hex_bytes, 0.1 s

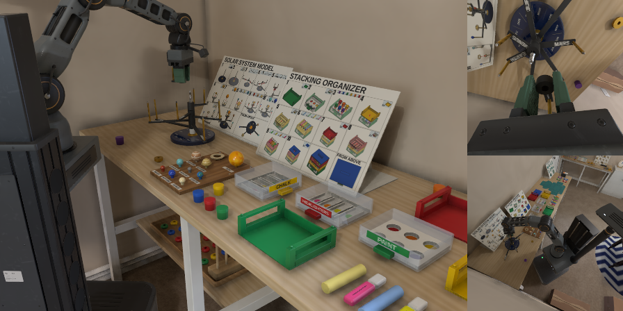R -191 290 1498, 0 100 0, -35 0 -94, 25. Base. Camera 1285, -1 37 93, 100 2 0

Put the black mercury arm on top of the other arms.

82D7BC8047FF7FF89DFFF800800800
